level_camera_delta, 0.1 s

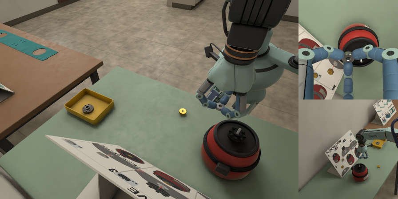R 167 345 304, 0 100 0, 99 0 -17, 18, tips 0 -17 132, 15 8 132, -14 8 132. Camera 537, -3 71 70, 100 4 0

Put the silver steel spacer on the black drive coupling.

R521499486500500500485t500501499i496498498m504498498
